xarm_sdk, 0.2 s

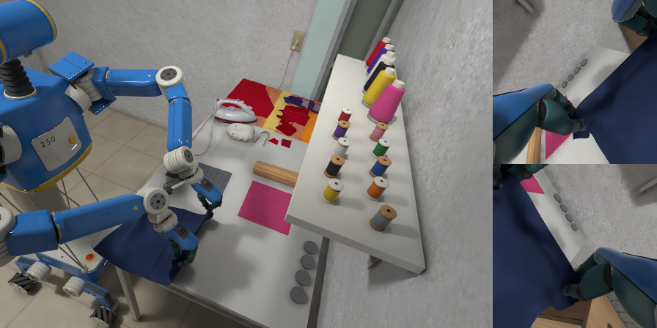R 666 -176 126, -2 -24 -97, 100 3 -2, 0, tips 17 36 125, 20 49 125, 4 47 126. L 672 27 136, 3 14 -99, -100 1 -3, 0, tips 15 -38 126, 21 -51 126, 4 -47 125. Base. Camera 844 -543 917, -10 73 -68, 94 29 16
right.set_servo_cartesian([666.5, -175.6, 126.0, -178.5, 13.9, 92.0])
right.set_gripper_position(0)
right.move_thumb(17.1, 36.2, 125.4)
right.move_index(20.2, 48.6, 125.0)
right.move_middle(4.2, 46.5, 125.6)
left.set_servo_cartesian([671.9, 27.4, 136.1, -178.4, 8.0, -90.2])
left.set_gripper_position(0)
left.move_thumb(15.3, -38.2, 125.5)
left.move_index(20.6, -50.7, 125.7)
left.move_middle(4.4, -46.7, 125.4)
base.move(0.0, 0.0, 0.0)

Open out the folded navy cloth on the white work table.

right.set_servo_cartesian([700.6, -174.1, 91.3, -177.0, 14.3, 91.1])
right.move_thumb(16.4, 57.4, 117.7)
right.move_index(19.4, 37.4, 120.7)
right.move_middle(5.0, 40.7, 122.9)
left.set_servo_cartesian([708.0, 27.5, 97.7, -177.5, 9.6, -89.2])
left.set_gripper_position(5)
left.move_thumb(16.8, -59.2, 118.0)
left.move_index(19.6, -37.6, 120.7)
left.move_middle(4.9, -41.4, 122.3)
base.move(0.0, 0.1, 0.0)
